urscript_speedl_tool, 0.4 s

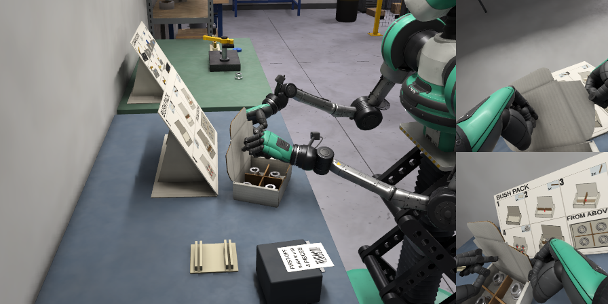R 60 616 1258, -11 58 -81, -99 0 13, 0, tips 21 44 80, 17 48 124, 6 44 74, -10 40 66, -22 39 60. L 46 597 1152, -81 47 34, 53 85 8, 0, tips 21 -44 80, 17 -47 124, 6 -43 74, -10 -40 66, -23 -39 60. Base. Camera 717, 0 47 89, 100 1 0

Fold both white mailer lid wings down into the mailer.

speedl(in_tool([0.000, 0.001, -0.002, 0.00, 0.00, 0.00]), a=5) # right
rq_move(255) # right
set_thumb([0.000, 0.000, 0.000]) # right
set_index([0.000, 0.000, 0.000]) # right
set_middle([0.000, 0.000, 0.000]) # right
set_ring([0.000, 0.000, 0.000]) # right
set_little([0.000, 0.000, 0.000]) # right
speedl(in_tool([-0.004, -0.001, -0.008, -0.05, -0.02, -0.04]), a=5) # left
rq_move(255) # left
set_thumb([0.000, 0.000, 0.000]) # left
set_index([0.000, 0.000, 0.000]) # left
set_middle([0.000, 0.000, 0.000]) # left
set_ring([0.000, 0.000, 0.000]) # left
set_little([0.000, 0.000, 0.000]) # left
set_base([0.000, 0.000, 0.000])
